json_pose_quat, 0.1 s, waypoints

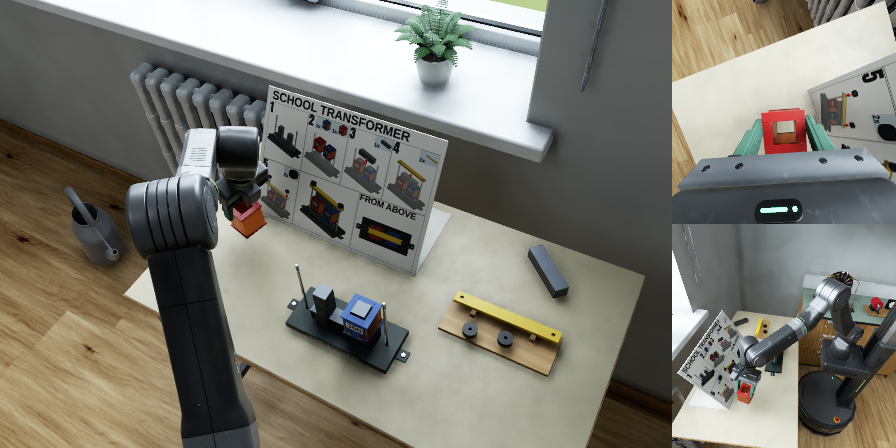R 557 458 115, 5 30 -95, 99 -16 0, 58. Base. Camera 11 -308 1110, 47 43 -77, 58 -81 -10
{"arm": {"position": [0.557, 0.458, 0.115], "rotation": [0.102, -0.754, -0.638, -0.117], "gripper": 0.058}, "base": [0.000, 0.000, 0.000]}

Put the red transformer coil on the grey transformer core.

{"arm": {"position": [0.555, 0.449, 0.139], "rotation": [0.097, -0.781, -0.605, -0.123], "gripper": 0.048}}
